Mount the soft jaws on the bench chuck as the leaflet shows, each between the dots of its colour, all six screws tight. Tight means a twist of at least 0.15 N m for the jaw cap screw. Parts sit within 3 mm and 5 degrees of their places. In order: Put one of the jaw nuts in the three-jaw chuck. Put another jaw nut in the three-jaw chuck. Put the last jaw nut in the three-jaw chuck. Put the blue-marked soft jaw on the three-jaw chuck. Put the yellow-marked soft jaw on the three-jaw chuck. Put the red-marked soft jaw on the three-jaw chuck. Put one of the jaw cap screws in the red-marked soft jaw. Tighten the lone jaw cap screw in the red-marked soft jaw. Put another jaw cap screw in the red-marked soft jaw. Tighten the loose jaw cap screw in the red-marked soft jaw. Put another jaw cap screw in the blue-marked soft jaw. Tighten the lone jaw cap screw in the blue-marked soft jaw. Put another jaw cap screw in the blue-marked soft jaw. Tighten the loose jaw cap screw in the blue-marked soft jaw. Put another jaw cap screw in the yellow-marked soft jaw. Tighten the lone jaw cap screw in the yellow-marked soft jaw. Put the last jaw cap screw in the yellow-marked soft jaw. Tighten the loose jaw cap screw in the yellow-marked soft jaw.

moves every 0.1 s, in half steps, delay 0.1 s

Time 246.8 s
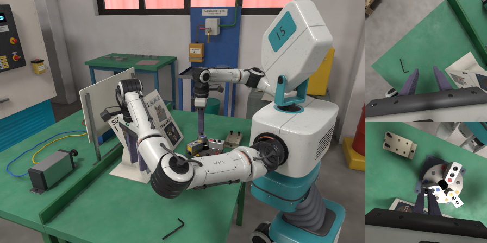C525 R518642525500600500475500403010e583590560 L460628435500600500437500578050e492594375

R500500500500606500500
R500500500500606500500e504486498
R500500500500606500500
R500500500500606500500e505482496
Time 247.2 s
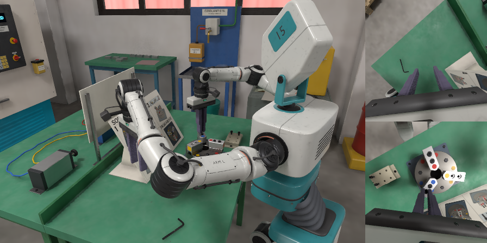C525 R518642525500600500408500460010e584586559 L460628435500600500437500578050e492593375

R500500500500606500500
R500500500500606500500
R500500500500606500500e504480493
R500500500501606498500
